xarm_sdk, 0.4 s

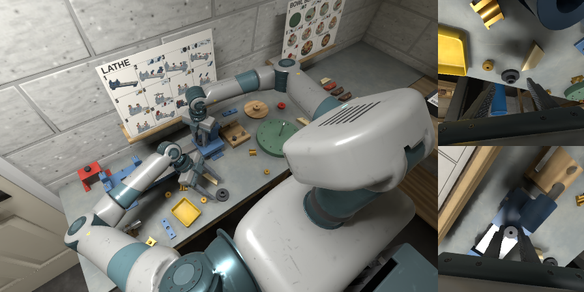R 591 -63 101, 0 0 -100, -86 -50 0, 33. L 383 0 60, -49 -42 -77, 65 -76 0, 80. Base. Camera 48 221 926, 47 -33 -82, -56 -83 1
right.set_servo_cartesian([591.3, -62.7, 101.0, 179.9, -0.1, -59.9])
right.set_gripper_position(219)
left.set_servo_cartesian([383.2, -0.3, 59.9, 179.9, 40.1, 40.4])
left.set_gripper_position(532)
base.move(0.0, 0.0, 0.0)

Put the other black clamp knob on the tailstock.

right.set_servo_cartesian([591.3, -61.9, 100.0, 179.9, -0.1, -88.6])
right.set_gripper_position(184)
left.set_servo_cartesian([383.2, -0.1, 59.8, 179.9, 40.0, 40.4])
base.move(0.0, 0.1, 0.0)
